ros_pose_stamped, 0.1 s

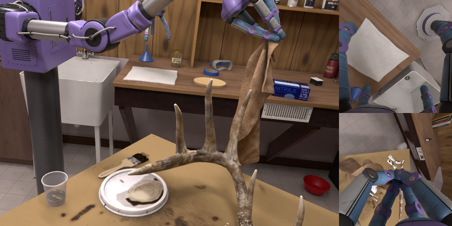R 905 -466 472, 73 -15 -66, 12 -93 34, 1, tips 0 -13 179, 8 -5 181, 17 8 182, 3 8 177. L 444 406 297, 0 0 -100, 0 -100 0, 195, tips 0 110 179, 110 0 179, 0 -110 179, -110 0 179. Camera 698 -1289 583, -5 91 -41, 99 10 9
right_pose: {position: {x: 0.9052, y: -0.4662, z: 0.4724}, orientation: {x: 0.904, y: 0.122, z: 0.386, w: 0.136}}
right_gripper: {position: 0.0014}
right_thumb: {thumb_x: 0.0000, thumb_y: -0.0132, thumb_z: 0.1788}
right_index: {index_x: 0.0080, index_y: -0.0045, index_z: 0.1805}
right_middle: {middle_x: 0.0169, middle_y: 0.0078, middle_z: 0.1816}
right_ring: {ring_x: 0.0028, ring_y: 0.0077, ring_z: 0.1768}
left_pose: {position: {x: 0.4440, y: 0.4056, z: 0.2975}, orientation: {x: 1.000, y: 0.000, z: 0.000, w: 0.000}}
left_gripper: {position: 0.1954}
left_thumb: {thumb_x: 0.0000, thumb_y: 0.1098, thumb_z: 0.1788}
left_index: {index_x: 0.1099, index_y: 0.0000, index_z: 0.1788}
left_middle: {middle_x: 0.0000, middle_y: -0.1099, middle_z: 0.1788}
left_ring: {ring_x: -0.1099, ring_y: 0.0000, ring_z: 0.1788}

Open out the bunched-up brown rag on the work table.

right_pose: {position: {x: 0.9024, y: -0.4668, z: 0.4705}, orientation: {x: 0.893, y: 0.181, z: 0.385, w: 0.143}}
right_gripper: {position: 0.0000}
right_thumb: {thumb_x: 0.0000, thumb_y: 0.0139, thumb_z: 0.1597}
right_index: {index_x: -0.0331, index_y: -0.0001, index_z: 0.1475}
right_middle: {middle_x: 0.0001, middle_y: -0.0391, middle_z: 0.1475}
right_ring: {ring_x: 0.0359, ring_y: 0.0003, ring_z: 0.1494}
